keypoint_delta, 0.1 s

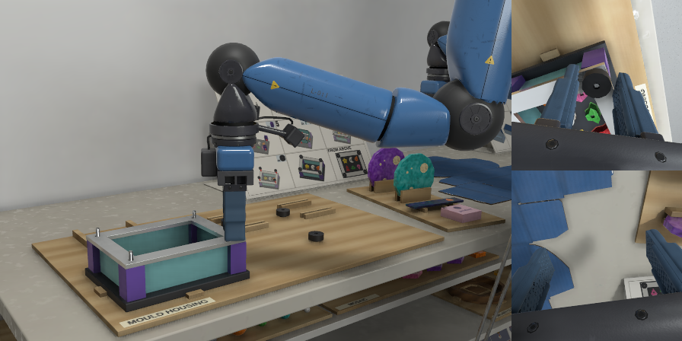R 444 204 1402, 0 100 0, -77 0 -63, 94. L -30 258 800, 0 100 0, 9 0 -100, 36. Base. Camera 345, 0 21 98, 100 -1 0

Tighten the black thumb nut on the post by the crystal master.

R500500500 L500499500498501536501501464 B500500500
